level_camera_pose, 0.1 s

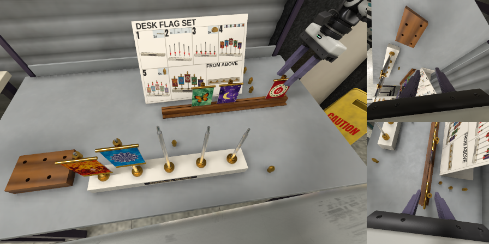R 374 421 495, -34 94 -4, -14 0 99, 46. L -472 286 243, 45 74 50, -75 0 66, 51. Base. Head -10 55. Camera 549, 0 82 57, 100 0 0
R594605374466594496486500599046 L382572311545574550425500566051 B500500500 E500500

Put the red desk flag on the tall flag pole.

R594606374466594496486499599046
